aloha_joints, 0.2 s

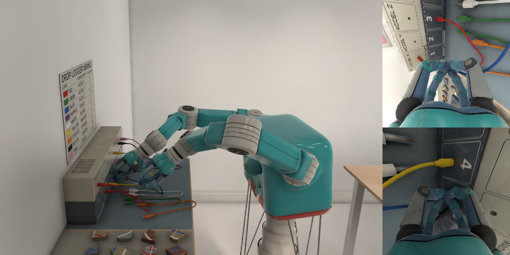R joints 100 27 -81 73 -130 68 -58, 681 -28 48, 74 1 -67, 48 -70 52, 0, tips 0 -10 119, 6 0 117, 0 3 116, -14 0 121. L joints 124 59 -107 118 -122 62 -37, 569 166 116, 77 0 -64, -45 -70 -55, 5, tips 0 12 120, 5 0 117, 0 -6 117, -13 0 121. Torso joints 276. Base. Camera 520 1291 650, -10 -95 -29, -100 10 2
[2.171, 1.033, -1.871, 2.056, -2.128, 1.075, -0.642, 0.04, 0.000, 0.012, 0.120, 0.005, 0.000, 0.117, 0.000, -0.006, 0.117, -0.013, 0.000, 0.121, 1.739, 0.466, -1.414, 1.273, -2.260, 1.183, -1.006, 0.00, 0.000, -0.010, 0.119, 0.006, 0.000, 0.117, 0.000, 0.003, 0.116, -0.014, 0.000, 0.121, 0.276, 0.000, 0.000, 0.000]

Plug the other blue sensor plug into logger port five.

[2.168, 1.030, -1.871, 2.048, -2.127, 1.071, -0.646, 0.00, 0.000, 0.003, 0.115, -0.004, 0.000, 0.112, 0.000, 0.003, 0.111, 0.004, 0.000, 0.110, 1.732, 0.453, -1.424, 1.225, -2.285, 1.149, -1.020, 0.00, 0.000, 0.015, 0.099, -0.024, 0.000, 0.088, 0.000, -0.023, 0.088, 0.025, 0.000, 0.083, 0.276, 0.000, 0.000, 0.000]
